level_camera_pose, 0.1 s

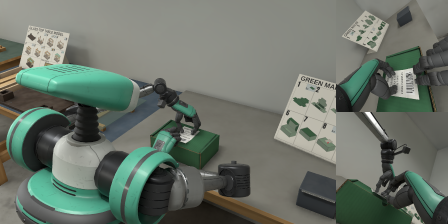R 10 718 1102, 54 40 74, 23 -92 33, 15, tips 15 31 124, 23 62 126, 6 62 125, -10 40 66, -21 39 60. L 64 735 1180, 2 100 1, -99 2 12, 28, tips 11 -27 123, 23 -70 125, 6 -70 124, -10 -41 64, -21 -39 59. Base. Camera 1629, -1 48 88, 100 2 0
R503680526554540574523408533015t500500500i500500500m500500500r500500500l500500500 L516684545502600501401502512028t500500500i500500500m500500500r500500500l500500500 B500500500

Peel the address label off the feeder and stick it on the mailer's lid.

R502680525553540574523408533016i500499500m500501500 L516687545500600500401500512031t504504501
